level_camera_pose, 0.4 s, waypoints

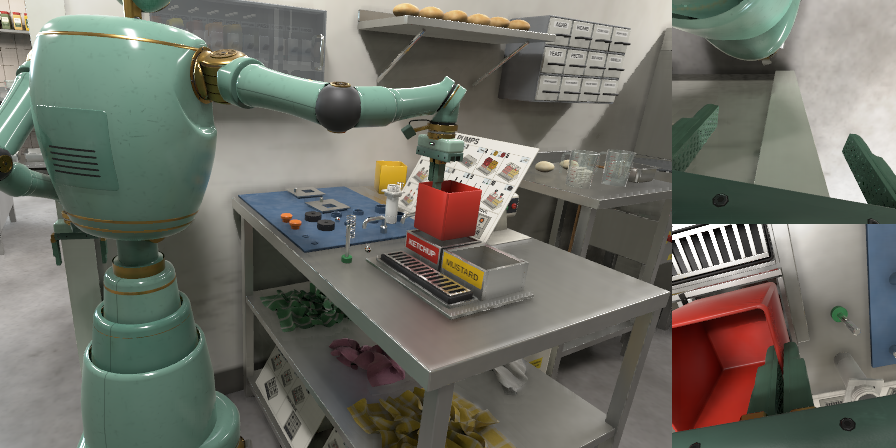R 249 249 1053, 0 100 0, -48 0 88, 3. L -722 560 1234, -1 100 1, -97 -1 -26, 110. Base. Camera 1271, 2 32 95, 100 -5 0
R562562513500600500452500588003 L319640559499600501403499474110 B500500500

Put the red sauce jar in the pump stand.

R562566513500600500452500588000 L319640559499600501404500474110 B500500501
